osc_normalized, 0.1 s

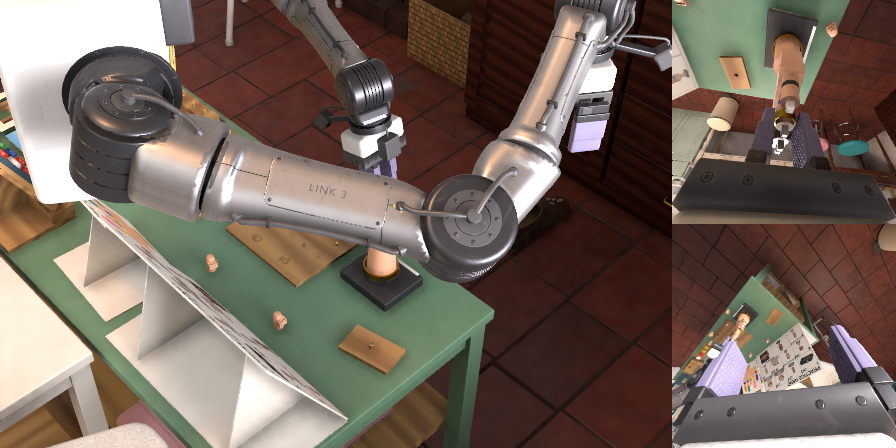R 590 -122 560, 0 0 -100, 0 -100 0, 94. L 394 148 247, 13 -18 -98, 82 57 0, 22. Camera 157 -1083 1350, 9 71 -69, 99 -14 -2

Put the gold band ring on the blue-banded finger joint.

[0.000, 0.000, 0.000, 0.000, 0.000, 0.000, -1.00, 0.002, -0.002, -0.016, 0.000, 0.000, 0.000, 0.98]
